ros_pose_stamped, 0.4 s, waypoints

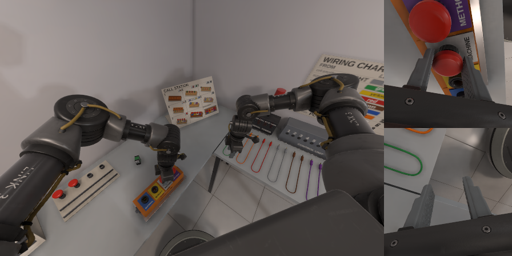R 451 -338 871, 1 0 -100, -94 34 0, 40. L 428 27 835, 0 21 -98, -100 -5 -1, 38. Base. Camera 128 -24 1458, 67 -21 -71, -29 -96 0
right_pose: {position: {x: 0.4510, y: -0.3378, z: 0.8712}, orientation: {x: -0.575, y: 0.818, z: -0.001, w: 0.003}}
right_gripper: {position: 0.0402}
left_pose: {position: {x: 0.4275, y: 0.0267, z: 0.8351}, orientation: {x: -0.722, y: 0.684, z: 0.075, w: 0.077}}
left_gripper: {position: 0.0380}
base: {forward: 0.0000, left: 0.0000, turn_left: 0.000}

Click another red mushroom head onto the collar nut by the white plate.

right_pose: {position: {x: 0.4509, y: -0.3379, z: 0.8717}, orientation: {x: -0.577, y: 0.817, z: -0.001, w: 0.002}}
left_pose: {position: {x: 0.4274, y: 0.0257, z: 0.8344}, orientation: {x: -0.722, y: 0.684, z: 0.073, w: 0.073}}
left_gripper: {position: 0.0530}
